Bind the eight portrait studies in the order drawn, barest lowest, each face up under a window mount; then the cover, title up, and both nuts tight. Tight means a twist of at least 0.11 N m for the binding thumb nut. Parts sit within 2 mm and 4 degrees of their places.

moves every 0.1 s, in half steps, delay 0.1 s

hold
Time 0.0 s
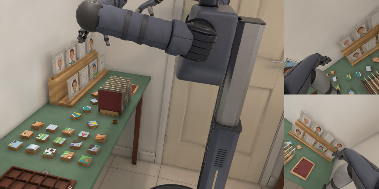C525 R509571641500600500403500523096t515488623i521606624m504606625r487607622l472604602e612532631 L454579540500600500597500477096t515512623i521394624m504394625r487393622l472396602e464538454

R500496500 L500496500
R500486500e500486500 L500486500e500486500
R500478500e500476500 L500478500e500476500
R500480498e500478500 L500480498e500480500
hold
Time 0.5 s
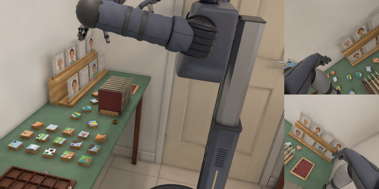C525 R509568641500600500403500523096t515488623i521606624m504606625r487607622l472604602e612529632 L454576540500600500597500477096t515512623i521394624m504394625r487393622l472396602e464534454

hold
hold
R500500502
hold
B500500501
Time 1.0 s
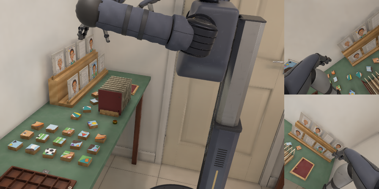C525 R509568641500600500403500523096t515488623i521606624m504606625r487607622l472604602e612529632 L454576540500600500597500477096t515512623i521394624m504394625r487393622l472396602e464534454

B501500507
B501500517
R498500498 B502500527
R496500496 B503500536
L498502496 B503500545
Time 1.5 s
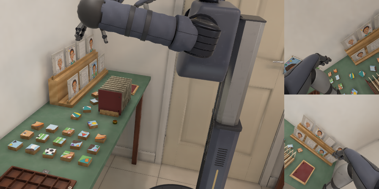C525 R498568636500600500401500516096t515488623i521606624m504606625r487607622l472604602e602529634 L451575531500600500599500484096t515512623i521394624m504394625r487393622l472396602e467534446

B504500553
B504500560
R498498498 L500498498 B505500566
B505500571
B506500575
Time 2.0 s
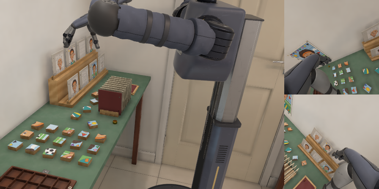C525 R467567614500600500400500493096t515488623i521606624m504606625r487607622l472604602e568529637 L445575501500600500600500507096t515512623i521394624m504394625r487393622l472396602e481534423

B506500578
R500500498 L500500498 B506500580
B506501581
L502500498 B506501581
R502498498 B506501578
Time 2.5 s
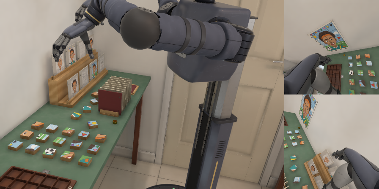C525 R435568577500600500407500463096t515488623i521606624m504606625r487607622l472604602e525529629 L448576462500600500593500537096t515512623i521394624m504394625r487393622l472396602e506534398

B506500575
B505500570
B505500565
B505500559
R502500502 B504500552
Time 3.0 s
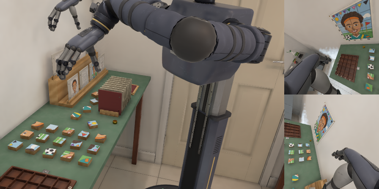C525 R419567538500600500420500441096t515488623i521606624m504606625r487607622l472604602e491529612 L461576431500600500580500560096t515512623i521394624m504394625r487393622l472396602e533534384

R500500502 L500500502 B503500544
B503500535
B502500525
R500500504 B501500515
R502500506 L498498504
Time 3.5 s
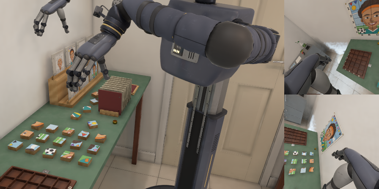C525 R414568520500600500427500431096t515488623i521606624m504606625r487607622l472604602e478529601 L469576418500600500573500569096t515512623i521394624m504394625r487393622l472396602e546534380

B492500498
B478500490
B464501483
R512494511 B453501478
B445501477
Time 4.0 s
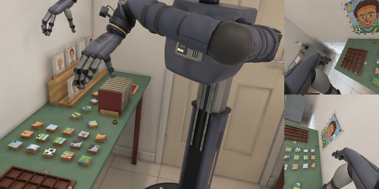C525 R425568535500600500425501434096t515488623i521606624m504606625r487607622l472604602e493528614 L475576432500600500575499566096t515512623i521394624m504394625r487393622l472396602e551534391

B443501476
B446501476
B453501480
B464501485
B479501491
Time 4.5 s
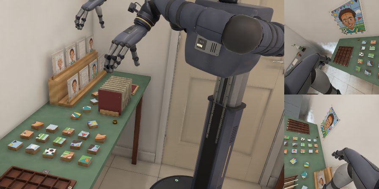C525 R450567565500600500420500441096t515488623i521606624m504606625r487607622l472604602e522528637 L491575458500600500580500560096t515512623i521394624m504394625r487393622l472396602e563534410

B493500496
B504500490
B511500476
B515500459
R500500508 L498500506 B519499446
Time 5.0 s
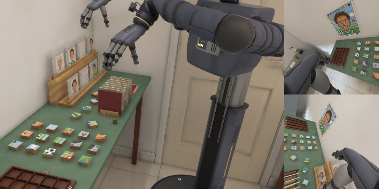C525 R450567573500600500416500447096t515488623i521606624m504606625r487607622l472604602e529528642 L484576463500600500584500554096t515512623i521394624m504394625r487393622l472396602e553534412

B523499436
L500500506 B525499431
B526499428
B526499428
R502500500 B524499433
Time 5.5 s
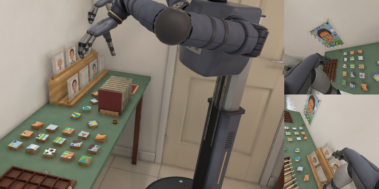C525 R455567604500600500405500470096t515488623i521606624m504606625r487607622l472604602e549528649 L460576489500600500595500530096t515512623i521394624m504394625r487393622l472396602e513534421

B521499441
B518499451
R502498498 B513500465
B507500481
R500498494 L502498494
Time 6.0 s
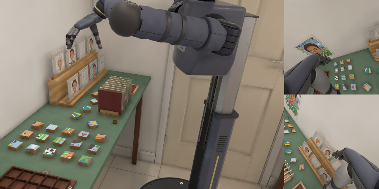C525 R462568622500600500401500486096t515488623i521606624m504606625r487607622l472604602e562528651 L448576508500600500599500515096t515512623i521394624m504394625r487393622l472396602e490534432

R502498494 L504498492
R502498498 L504498496
hold
hold
hold
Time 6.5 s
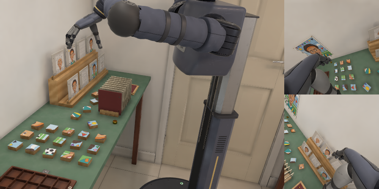C525 R462567621500600500401500485096t515488623i521606624m504606625r487607622l472604602e561528651 L449576507500600500599500515096t515512623i521394624m504394625r487393622l472396602e490534431

hold
hold
hold
hold
Rt500499500i500501500
Rt500494498i500507497m500504498r500502499
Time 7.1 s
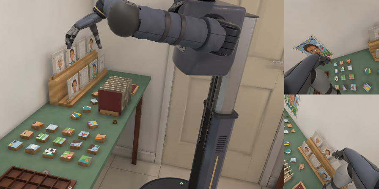C525 R462567621500600500401500485096t515488623i521606624m504606625r487607622l472604602e561528651 L449576507500600500599500515096t515512623i521394624m504394625r487393622l472396602e490534431

Rt499486493i500514493m500512493r500508496l500504497
Rt500481488i500519488m500515490r500516490l499511492
Rt501482486i500518486m500515488r500517488l499515488
Rt500489489i500512489m500511491l498515486
Rt500495494i500507493m500509493r500508493
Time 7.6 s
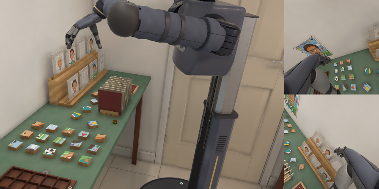C525 R462567621500600500401500485096t515466610i521625612m504623613r487624611l471616593e561528651 L449576507500600500599500515096t515512623i521394624m504394625r487393622l472396602e490534431

Rr500506495
Rl499504496
hold
R498504498l499504496
R492512492502502496500l499503496
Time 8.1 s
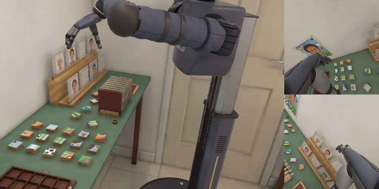C525 R462568621500600500401500485096t515464606i521630607m504630608r487631605l470622587e561529651 L448576507500600500599500515096t515512623i521394624m504394625r487393622l472396602e490534431

R489522485504504494500
R483532481506504494500
R477540477508506494500
R475548471508508494500
R472554467508510496500
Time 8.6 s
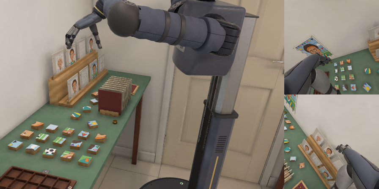C525 R458576617505600505401506490096t515464606i521630607m504630608r487631605l469625583e550532653 L448576507500600500599500515096t515512623i521394624m504394625r487393622l472396602e490534431

R470560461506514500500e436540503
R468564454504518504500e434546499
R468566448500520508500e436558497
R469566446495522512500e438572493
R473562445491528518500e449584488 Le500498500
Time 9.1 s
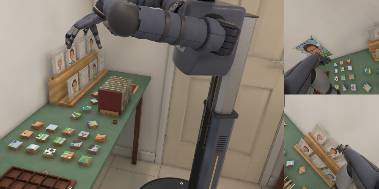C525 R449593605504600507400503506096t515464606i521630607m504630608r487631605l469625583e533547652 L448576507500600500599500515096t515512623i521394624m504394625r487393622l472396602e490534431

R477558445487532521500e461596484
R483554447479538525500e475604479
R486544453475542529500e487606473
R494538466471548531500e505608470
R499530478466552532500e520606465
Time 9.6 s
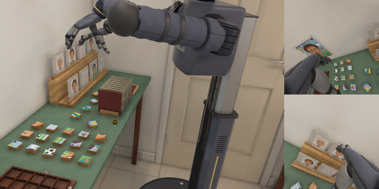C525 R443607590481598491410486541096t515464606i521630607m504630608r487631605l469625583e527575646 L448576507500600500599500515096t515512623i521394624m504394625r487393622l472396602e490534431

R506524492464554532500e534600462
R516518507464556532500e546592460
R523512521466558532500e554582459
R529508531468558533500e558572459
R534506540473556531500e560560459
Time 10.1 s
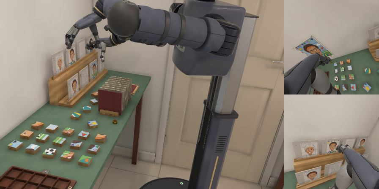C525 R445612591445581481449485585096t515464606i521630607m504630608r487631605l469625583e540599636 L448576507500600500599500515096t515512623i521394624m504394625r487393622l472396602e490534431

R540506544477552527500
R542504544481548525500
R540502542485542521500
R534500536489534518500
R527500527493526514500
